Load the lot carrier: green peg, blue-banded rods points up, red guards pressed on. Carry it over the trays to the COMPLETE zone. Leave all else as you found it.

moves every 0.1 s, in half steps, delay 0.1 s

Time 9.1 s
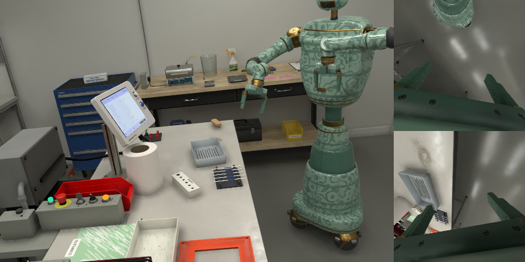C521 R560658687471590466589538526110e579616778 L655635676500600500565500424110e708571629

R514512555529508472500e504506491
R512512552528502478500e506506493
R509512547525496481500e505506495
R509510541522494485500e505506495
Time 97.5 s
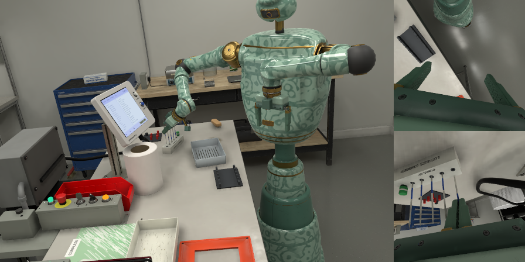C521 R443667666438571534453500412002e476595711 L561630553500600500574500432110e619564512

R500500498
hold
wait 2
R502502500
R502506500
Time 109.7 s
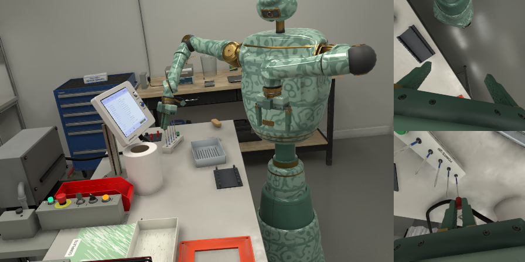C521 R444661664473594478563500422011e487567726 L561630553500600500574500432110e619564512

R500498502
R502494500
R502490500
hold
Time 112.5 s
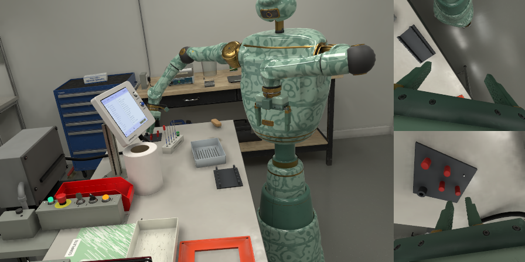C521 R416684712474594479562500422025e483581723 L561630553500600500574500432110e619564512

hold
hold
hold
hold
R503516497
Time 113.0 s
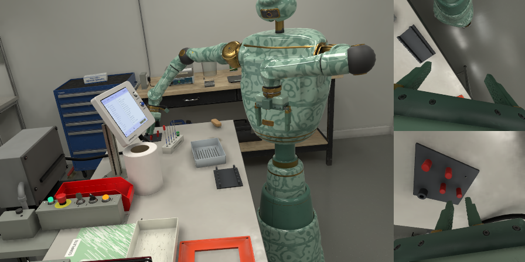C521 R416685712473594479562500422025e482582722 L561630553500600500574500432110e619564512

R505530497
R503538497
R500532500
R500520500
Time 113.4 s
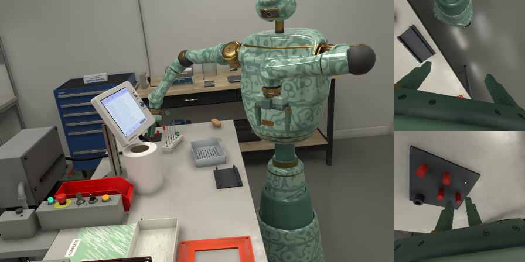C521 R417690712474594479562500422025e481586720 L561630553500600500574500432110e619564512

hold
hold
R502498500500500500475
hold
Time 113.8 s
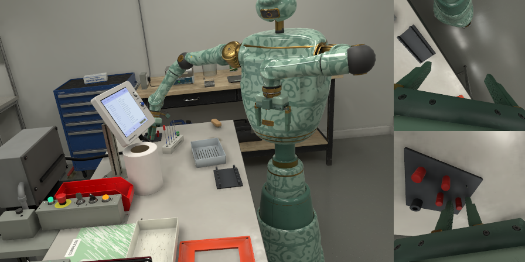C521 R417693712474594479562500422024e480588719 L561630553500600500574500432110e619564512

hold
hold
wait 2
R502468499
R508434494
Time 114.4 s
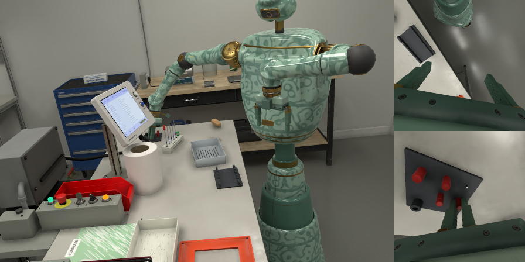C521 R417693712474594479562500422010e480588719 L561630553500600500574500432110e619564512

R516410483
R525400471
R529396464
R532396458
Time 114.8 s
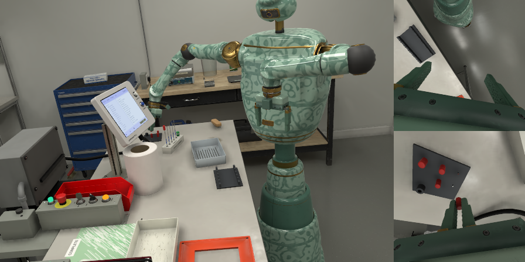C521 R419676708473594479562501422010e487575727 L561630553500600500574500432110e619564512

R539406447e540438522
R548420437
R557446425
R563470414
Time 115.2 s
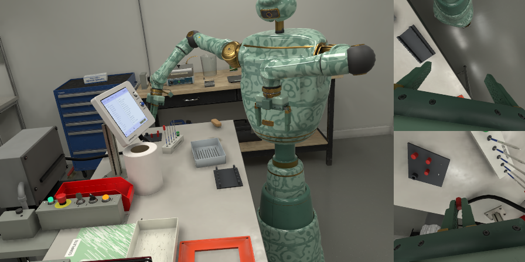C521 R427656697473594479563501422010e495561732 L561630553500600500574500432110e619564512

R567490407
R567502409500500500500e489492487
R555514423e483512492
R542520442
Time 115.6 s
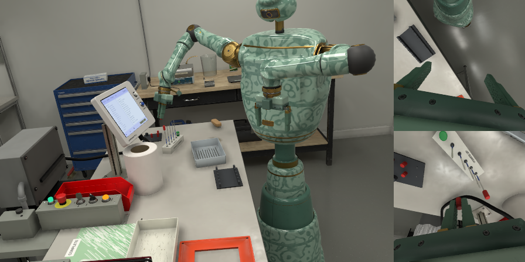C521 R443653677473594479563501422010e494556729 L561630553500600500574500432110e619564512

R524516469
hold
hold
hold
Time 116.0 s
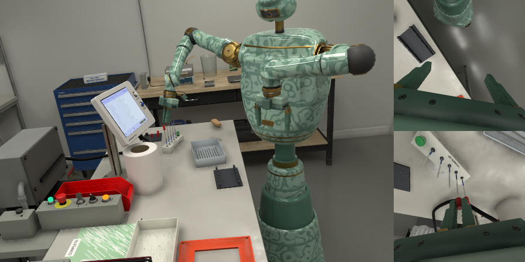C521 R447656671473594479563500422011e493558729 L561630553500600500574500432110e619564512

hold
hold
R501500502
hold
hold
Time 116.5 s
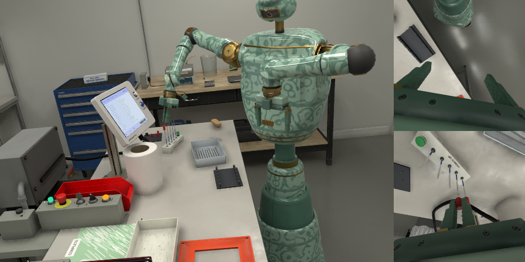C521 R447656671473594479563500422011e493557729 L561630553500600500574500432110e619564512

hold
R500502500
R499504498
R499508498
R500510500
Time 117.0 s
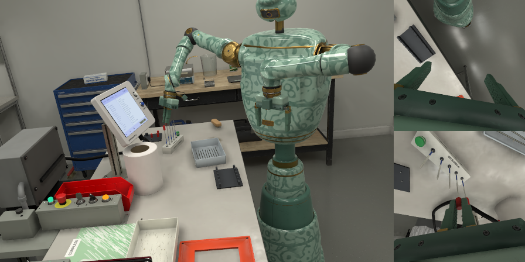C521 R447657671473594479563500422011e492558729 L561630553500600500574500432110e619564512

R500510500
R500510500
R500510500
R502510500
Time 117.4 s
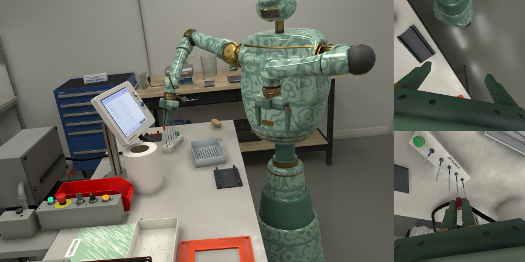C521 R446659671473594479563500422011e491560728 L561630553500600500574500432110e619564512

R502510500
R500512500
R500512500
R500510500
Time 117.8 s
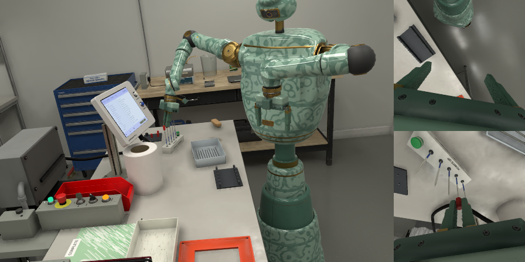C521 R446661671473594479563500422011e490561728 L561630553500600500574500432110e619564512

R501514502
R501518502
hold
R500512502
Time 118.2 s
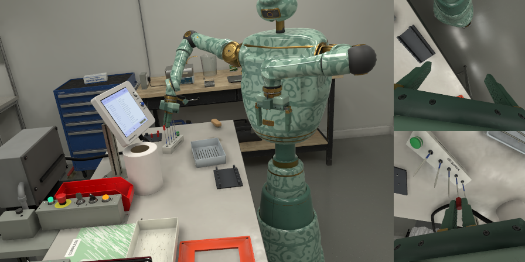C521 R447661671472594478563501422011e490562728 L561630553500600500574500432110e619564512

R498506501
R498502500
R500498500
R500492500
